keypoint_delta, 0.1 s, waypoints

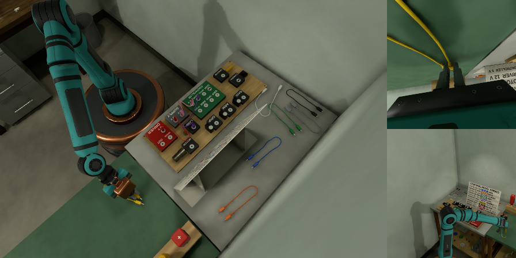R -316 1006 183, 56 74 -37, 55 0 83, 11. Camera 1019, -6 90 43, 100 7 0

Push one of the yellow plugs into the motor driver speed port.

R500483499507501510494501492
